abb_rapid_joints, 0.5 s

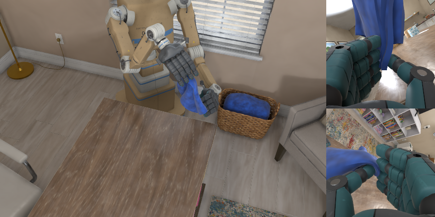R joints 71 21 91 25 -95 35, 775 -134 1152, 81 24 -53, 58 -28 77, 0, tips 0 -25 177, 43 2 183, 14 2 183, -14 2 183, -43 1 183. L joints 43 3 48 129 -48 -63, 776 -22 878, 59 -73 34, -50 -66 -55, 7, tips 0 24 181, 43 -9 184, 14 -9 184, -14 -9 184, -43 -9 184. Torso joints 367. Camera 1728 -751 2145, -61 31 -73, 45 89 0
T_ROB_R: MoveAbsJ [71.0,20.7,91.4,24.8,-95.3,35.1], vmax, fine, tool0;
T_ROB_R: g_MoveTo 0.3;
T_ROB_R: Set_thumb [0.0,-24.6,177.2];
T_ROB_R: Set_index [42.7,1.5,183.0];
T_ROB_R: Set_middle [14.2,1.6,183.1];
T_ROB_R: Set_ring [-14.2,1.6,183.1];
T_ROB_R: Set_little [-42.7,1.5,183.0];
T_ROB_L: MoveAbsJ [43.5,2.9,48.2,128.8,-47.8,-63.3], vmax, fine, tool0;
T_ROB_L: g_MoveTo 7.2;
T_ROB_L: Set_thumb [0.0,23.6,181.0];
T_ROB_L: Set_index [42.7,-9.3,184.3];
T_ROB_L: Set_middle [14.2,-9.4,184.3];
T_ROB_L: Set_ring [-14.2,-9.3,184.3];
T_ROB_L: Set_little [-42.7,-9.3,184.3];
Set_torso [367.2];

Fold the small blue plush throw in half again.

T_ROB_R: MoveAbsJ [71.1,20.8,91.5,24.9,-95.3,35.3], vmax, fine, tool0;
T_ROB_R: g_MoveTo 0.0;
T_ROB_R: Set_thumb [0.0,-7.8,171.2];
T_ROB_R: Set_index [42.7,-7.1,178.9];
T_ROB_R: Set_middle [14.2,-7.1,178.9];
T_ROB_R: Set_ring [-14.2,-7.1,178.9];
T_ROB_R: Set_little [-42.7,-6.5,178.6];
T_ROB_L: MoveAbsJ [43.4,3.0,48.2,128.7,-47.8,-63.3], vmax, fine, tool0;
T_ROB_L: g_MoveTo 0.0;
T_ROB_L: Set_thumb [0.0,-3.7,168.8];
T_ROB_L: Set_index [42.7,3.4,179.1];
T_ROB_L: Set_middle [14.2,3.4,179.1];
T_ROB_L: Set_ring [-14.2,3.4,179.1];
T_ROB_L: Set_little [-42.7,3.5,179.1];
